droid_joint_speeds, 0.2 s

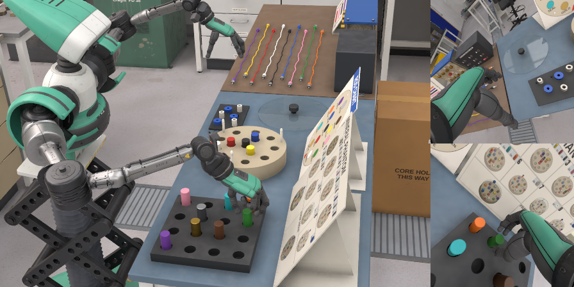R joints 90 58 -77 90 70 -63 26, 625 -284 66, 0 0 -100, 99 13 0, 33, tips 15 23 124, 24 71 125, 6 71 125, -10 40 66, -21 39 60. L joints 100 100 -68 116 85 -78 25, 429 444 182, 0 0 -100, -99 -13 0, 96, tips 15 12 123, 21 -106 124, 4 -106 125, -13 -107 122, -28 -104 102. Torso joints 231. Base. Camera 849 -1539 1039, -20 83 -52, 98 20 -5

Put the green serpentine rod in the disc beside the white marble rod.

[-0.04, 0.00, -0.01, 0.00, -0.03, 0.04, 0.01, 0.82, 0.001, 0.035, 0.000, 0.000, -0.024, 0.000, 0.000, -0.010, 0.000, 0.000, 0.000, 0.000, 0.000, 0.000, 0.000, 0.00, 0.00, 0.00, 0.00, 0.00, 0.00, 0.00, 0.00, 0.000, 0.000, 0.000, 0.000, 0.000, 0.000, 0.000, 0.000, 0.000, 0.000, 0.000, 0.000, 0.000, 0.000, 0.000, 0.000, 0.000, 0.000, 0.00]
